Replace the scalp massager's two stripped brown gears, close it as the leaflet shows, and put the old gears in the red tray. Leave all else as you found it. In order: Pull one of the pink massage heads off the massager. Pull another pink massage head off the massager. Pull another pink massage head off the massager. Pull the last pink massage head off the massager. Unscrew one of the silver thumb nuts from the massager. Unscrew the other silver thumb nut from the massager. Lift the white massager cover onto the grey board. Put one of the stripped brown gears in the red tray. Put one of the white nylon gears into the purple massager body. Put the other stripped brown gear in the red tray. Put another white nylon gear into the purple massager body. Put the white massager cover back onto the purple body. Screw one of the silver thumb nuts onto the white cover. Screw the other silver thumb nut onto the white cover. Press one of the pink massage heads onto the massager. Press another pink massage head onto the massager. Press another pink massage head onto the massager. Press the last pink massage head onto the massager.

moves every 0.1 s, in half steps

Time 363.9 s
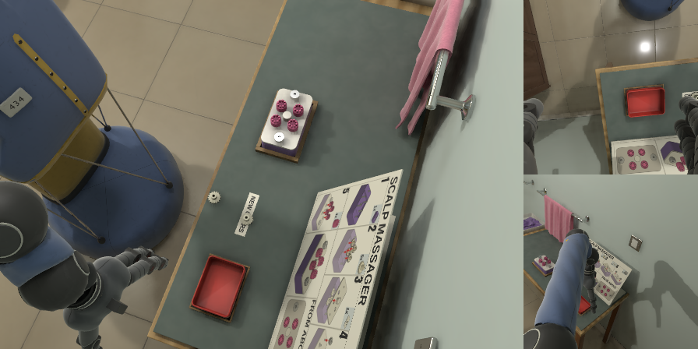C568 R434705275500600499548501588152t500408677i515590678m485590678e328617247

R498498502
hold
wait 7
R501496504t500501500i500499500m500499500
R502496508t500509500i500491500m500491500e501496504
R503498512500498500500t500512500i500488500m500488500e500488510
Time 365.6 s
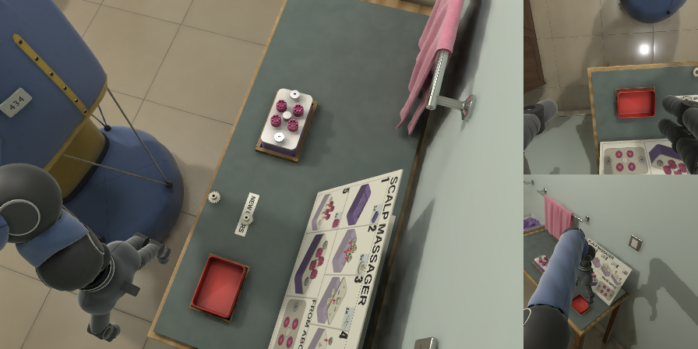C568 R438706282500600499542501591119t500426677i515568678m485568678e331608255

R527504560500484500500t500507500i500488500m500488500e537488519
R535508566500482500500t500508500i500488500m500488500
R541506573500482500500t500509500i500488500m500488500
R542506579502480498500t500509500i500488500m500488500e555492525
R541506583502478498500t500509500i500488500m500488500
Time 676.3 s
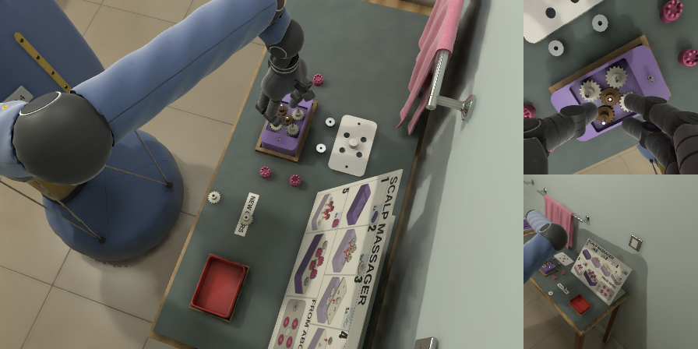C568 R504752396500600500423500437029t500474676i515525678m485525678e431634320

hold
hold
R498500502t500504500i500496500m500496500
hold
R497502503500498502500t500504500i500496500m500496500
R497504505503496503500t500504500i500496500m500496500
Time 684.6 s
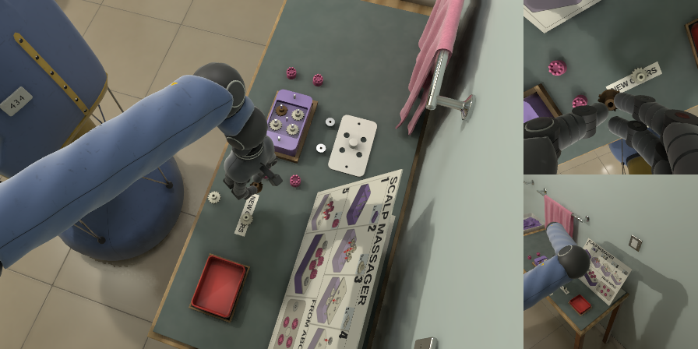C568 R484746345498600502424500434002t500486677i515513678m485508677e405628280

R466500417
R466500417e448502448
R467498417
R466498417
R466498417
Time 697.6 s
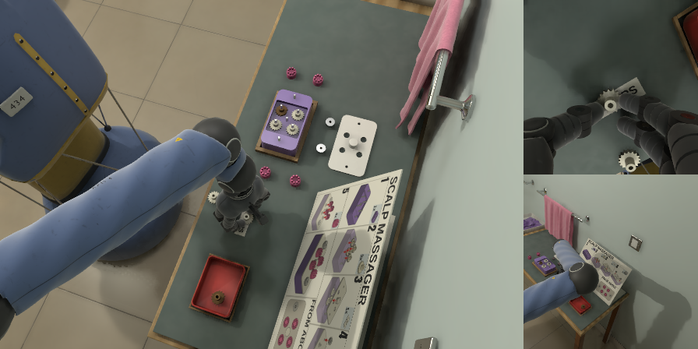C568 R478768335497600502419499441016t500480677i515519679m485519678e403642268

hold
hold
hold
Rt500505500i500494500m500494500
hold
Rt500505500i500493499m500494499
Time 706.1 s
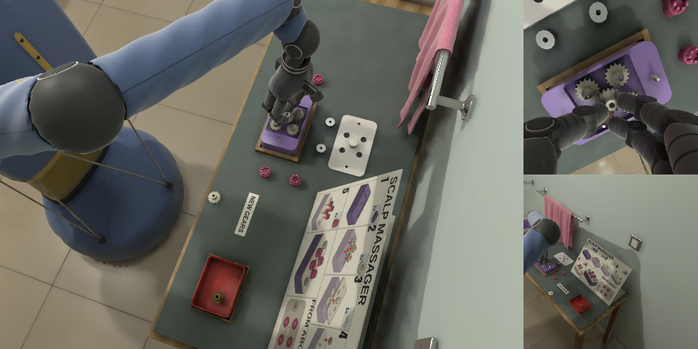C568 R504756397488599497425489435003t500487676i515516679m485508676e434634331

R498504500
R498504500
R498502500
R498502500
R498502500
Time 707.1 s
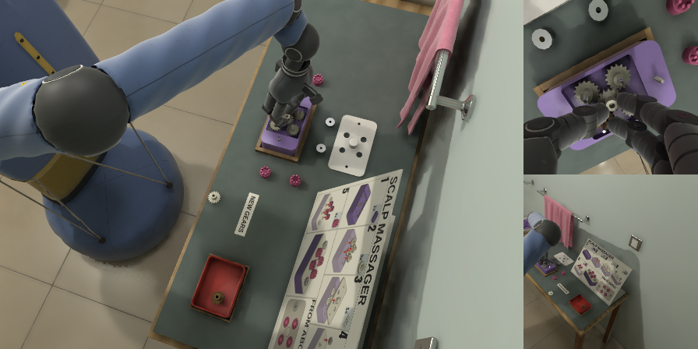C568 R504758397488599497425489435003t500487676i515516679m485508676e434636331

hold
hold
R500498500
hold
R498500500
R498498500
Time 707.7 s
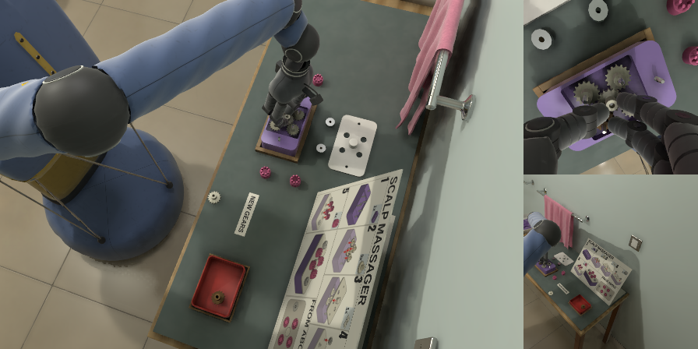C568 R504759397488599497425489435003t500487676i515516679m485508676e434636331

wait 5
Rm500501500
Rt500500499i500497498m500504501
Rt500496500i500500498m500508501
Rt500494501i500502499m500509502
Rm500507501
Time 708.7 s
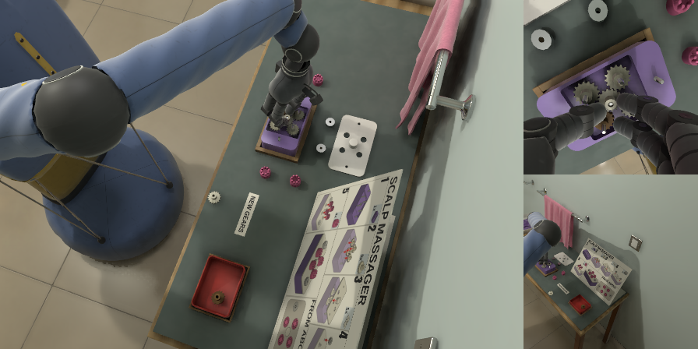C568 R504758397488599497425489435010t500483676i515516678m485514678e434636331

Ri500502500
Rt500499500
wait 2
R498496502
hold
R498494502
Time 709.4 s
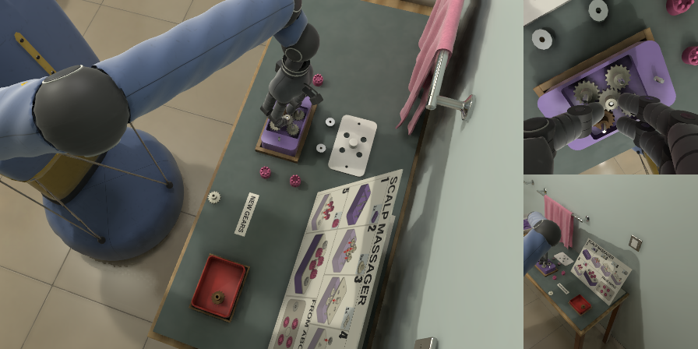C568 R504758397488599497425489435015t500481677i515518678m485518678e434636331

R498492500
R498488500
R498486500
R498484502
R498482502
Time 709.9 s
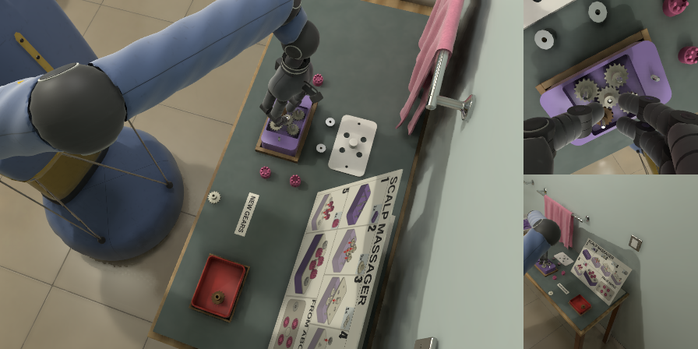C568 R504756397488599497425489435015t500481677i515518678m485518678e434634331

R498482502
R500482502
R498482502500510500500
R497484503502522500500
R495488507506528501500
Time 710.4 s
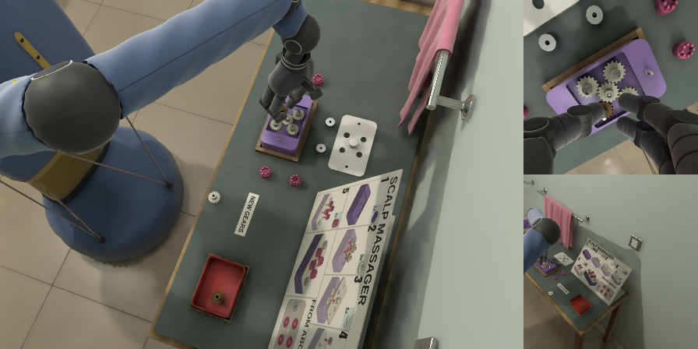C568 R504752397488599498422489438015t500481677i515518678m485518678e433633330

R494490510506530501500
R494492511506530501500
R493496516506530501500
R493496516506530499500
R491498516506530499500
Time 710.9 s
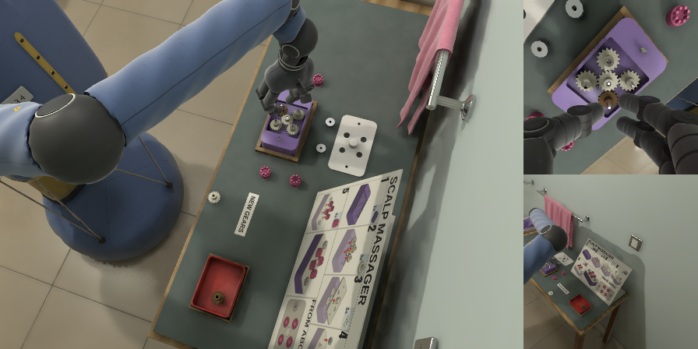C568 R503750401489599507407492464015t500481677i515518678m485518678e433638321

R493498516506530501500
R493500514506530501500
R494504511504526501500
R495506507504520501500
R497506505502510500500
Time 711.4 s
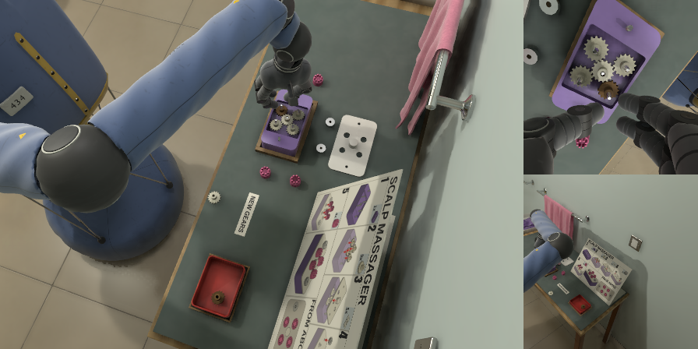C568 R501751404491599514401493487015t500481677i515518678m485518678e434645313

R498506502
R498502502500500500500
R498502502
hold
hold
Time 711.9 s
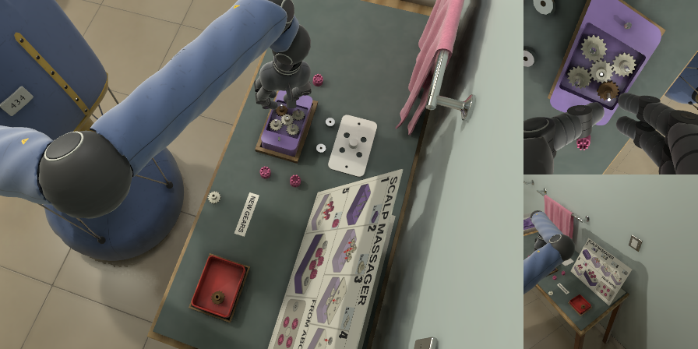C568 R501752404492599515401493489015t500481677i515518678m485518678e434646312

hold
R500500502
R500502502
R500506502500498500500
R498508500
R498510500
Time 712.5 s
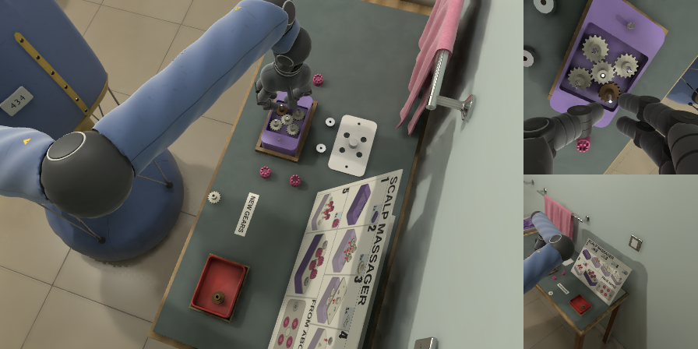C568 R502754404491599515401493488015t500481677i515518678m485518678e434647313

R498510502
R498512502
R498510502
R500506500
R500504502
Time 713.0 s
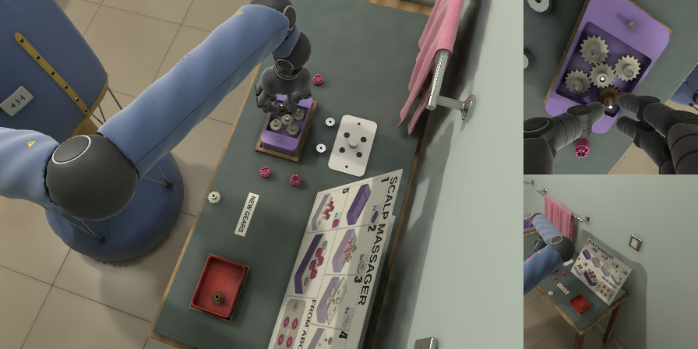C568 R502757404491599515401493488015t500481677i515518678m485518678e435649312

hold
hold
hold
R498498500
R498500500
hold
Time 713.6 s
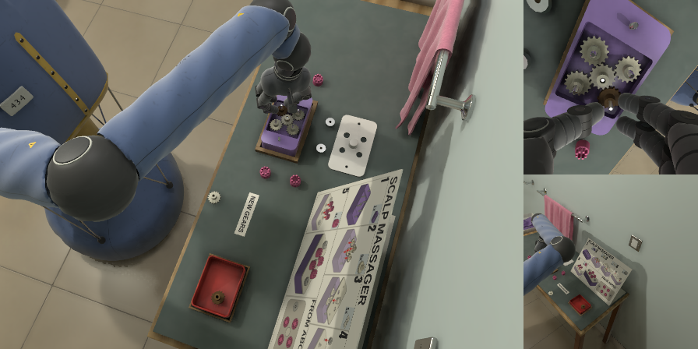C568 R502757404492599515401493488015t500481677i515518678m485518678e435649312

R498502502
hold
R500502502
R500502502
hold
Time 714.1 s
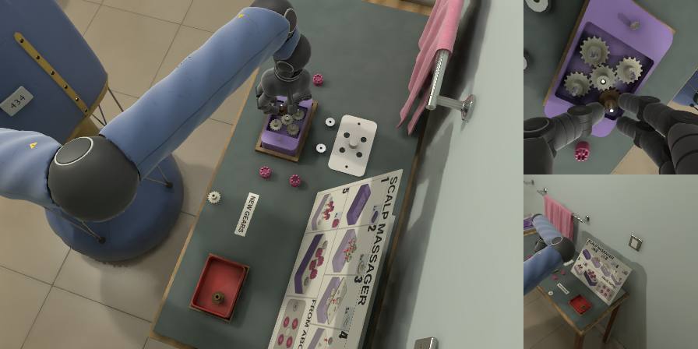C568 R502758404492599515401493488015t500481676i515518678m485518678e436650312

R498500502
hold
hold
hold
hold
hold
R499500504
hold
R498498502
hold
Rt500498501
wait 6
Rt500501500i500499500m500498500
Rt500505500i500495500m500495500
Rt500505500m500495500
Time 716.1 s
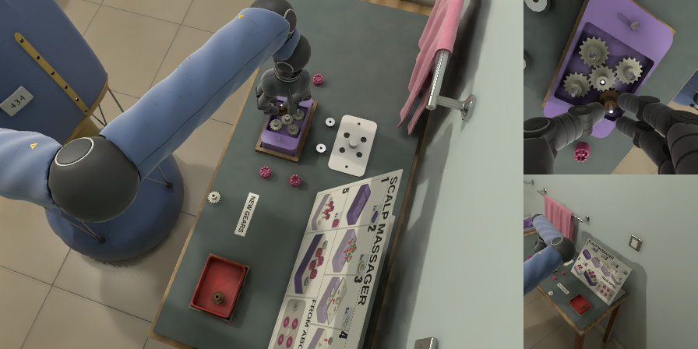C568 R502758404492599515401493488012t500482677i515517678m485516678e436650312

Rt500505500i500495500m500495500
Rt500501500i500500499m500495500
Rm500495500
Rt500502499i500498499m500499499
Rt500505498i500496499m500499499
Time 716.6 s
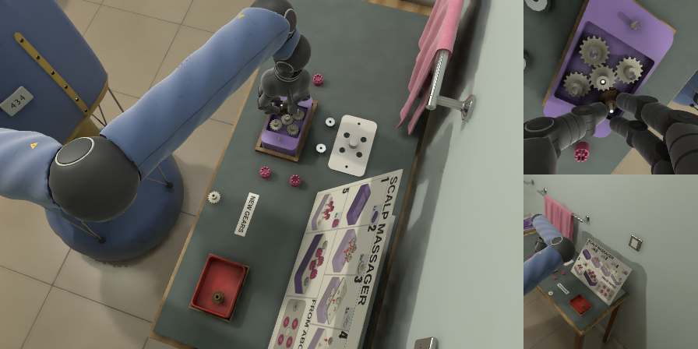C568 R502759404492599515401493488005t500485677i515515678m485510678e436650312

R498498502m500499499
hold
Ri500496499
hold
Rt500504498
R498496502
hold
R498494502
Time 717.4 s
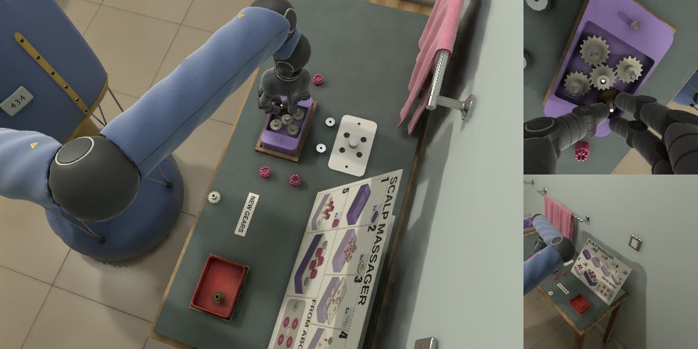C568 R502758404492599515401493488003t500486676i515515678m485509677e436650312

R498492502t500504499
R498490502i500495499
R498490500t500505499
R500488500
R500490502t500505498i500495498m500499499
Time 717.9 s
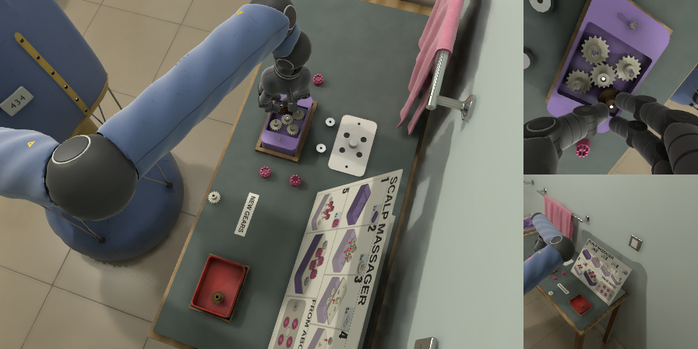C568 R502756404492599515401493488002t500487677i515515679m485509677e435649312

R498490502i500494498
Rm500499500
R498494502
R498496502
hold
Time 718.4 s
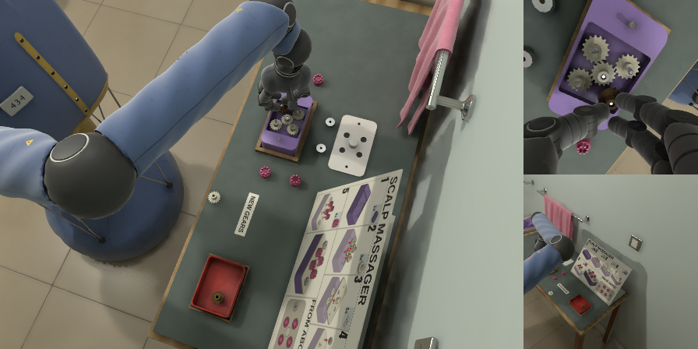C568 R502755404492599515401493488001t500487676i515515679m485508677e435648313

hold
hold
R498496500
R498494500
R498492502
R498490502
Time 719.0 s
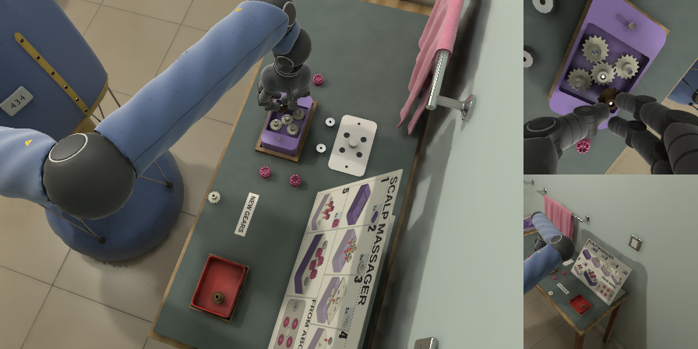C568 R502754404492599515401493488001t500487676i515515679m485508677e435647313

R498488502
R498488502
R498486502
R498486502
R498484502
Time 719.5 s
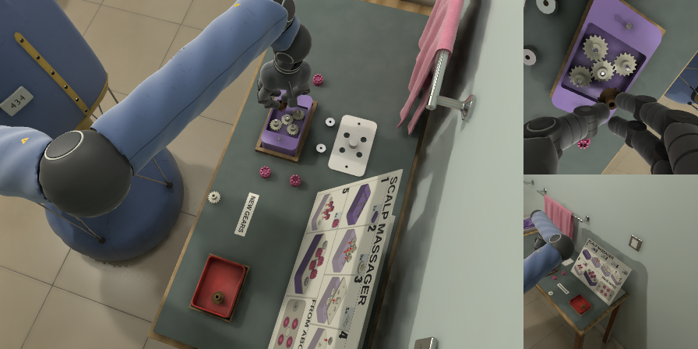C568 R502751404492599515401493488001t500487676i515515679m485508677e434646313

R500484502i500493497
R500486502
R498490502
R498492502
hold
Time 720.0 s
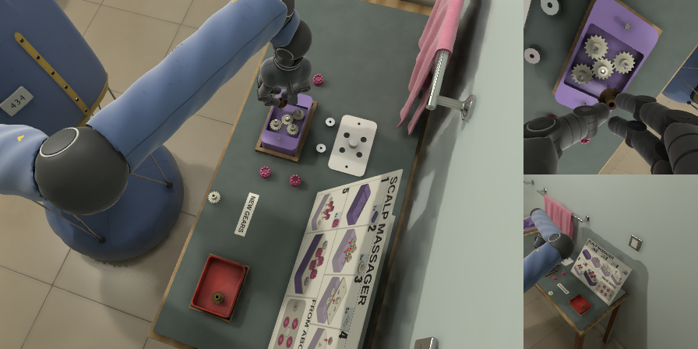C568 R502748404492599515401493488001t500487676i515514678m485508677e433644313

R498496502
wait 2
R498498498
R497496495
R495494489
R492492483
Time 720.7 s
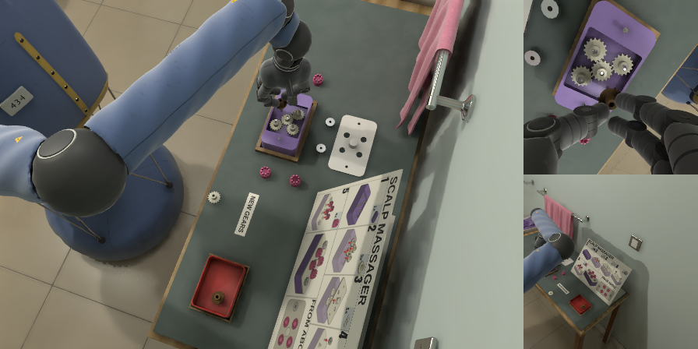C568 R501748403492599515401493488001t500487676i515514678m485508677e433644312

R488492474
R487492468
R485492460
R483494452
R481496443
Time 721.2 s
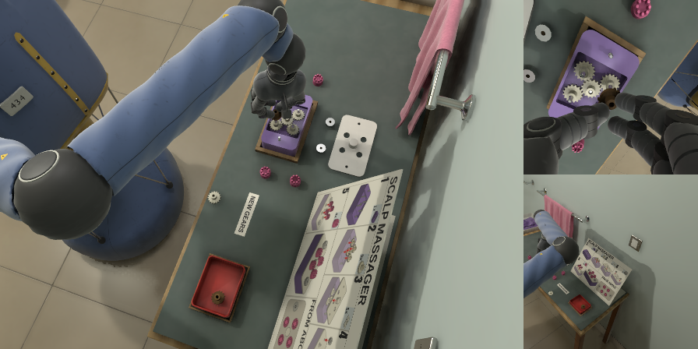C568 R498746393492599515401494488001t500487676i515514678m485508677e428643303

R480498437
R477500433e468496446
R476500429
R476500429
R476500429
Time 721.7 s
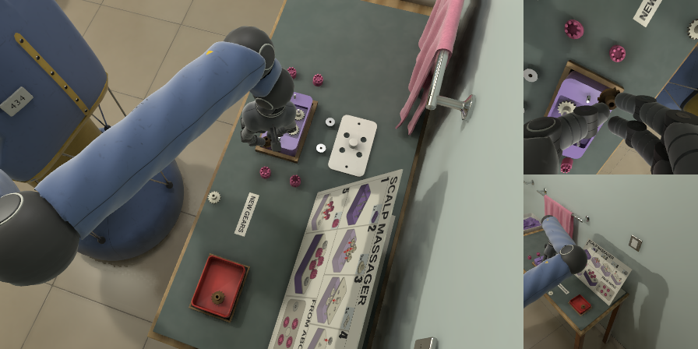C568 R492747375492599515401494488001t500487676i515514678m485508677e420642288

R476502429
R476502429e463496451
R476500429e455472463
R474500430e452466468
R474500430
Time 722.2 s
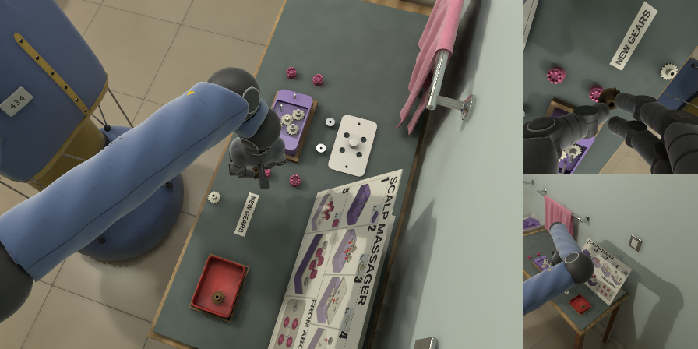C568 R486748355492599515401494488001t500487676i515514678m485508677e408637276

R476500429
R476500427
R474502430e458500458
R474500430
R476498429
